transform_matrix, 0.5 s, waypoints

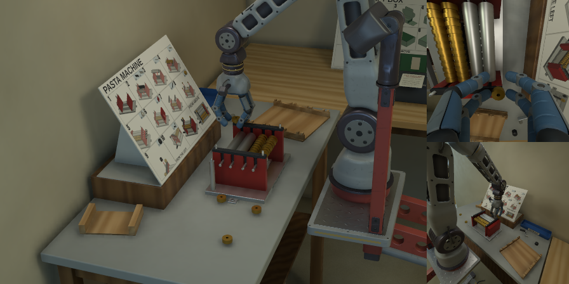R 684 -20 138, 1 0 -100, 100 0 1, 26, tips 18 -21 147, 18 21 147, -18 22 146, -18 -21 147. Base. Camera 100 1615 976, 33 -82 -46, -94 -35 -5
matrix: 0.005 1.000 0.014 0.684 1.000 -0.005 -0.002 -0.020 -0.002 0.014 -1.000 0.138; gripper: 0.026; thumb: 0.018 -0.021 0.147; index: 0.018 0.021 0.147; middle: -0.018 0.022 0.146; ring: -0.018 -0.021 0.147
base: 0.000 0.000 0.000

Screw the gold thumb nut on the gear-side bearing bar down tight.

matrix: 0.005 1.000 0.013 0.684 1.000 -0.005 0.000 -0.020 0.000 0.013 -1.000 0.138; gripper: 0.001; thumb: 0.018 -0.005 0.145; index: 0.018 0.011 0.145; middle: -0.018 0.012 0.144; ring: -0.018 -0.012 0.145
